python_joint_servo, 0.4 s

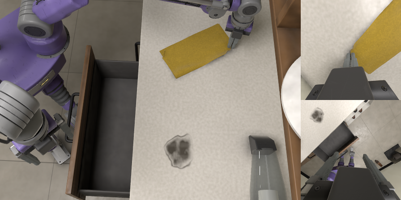R joints -18 10 61 -2 83 19, 426 -38 1196, 0 0 -100, 0 -100 0, 80. L joints 46 45 98 6 83 -104, 439 648 896, 3 1 -100, -85 -53 -3, 2. Torso joints 288. Camera 698 6 1899, -27 26 -93, 67 74 1
right.servo_j([-0.322, 0.175, 1.059, -0.043, 1.442, 0.325])
right.gripper.move(0.080)
left.servo_j([0.794, 0.787, 1.714, 0.108, 1.448, -1.810])
left.gripper.move(0.002)
torso.move(0.288)

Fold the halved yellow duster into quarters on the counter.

right.servo_j([-0.323, 0.178, 1.059, -0.044, 1.443, 0.326])
left.servo_j([0.819, 0.615, 1.804, 0.143, 1.317, -1.842])
left.gripper.move(0.003)
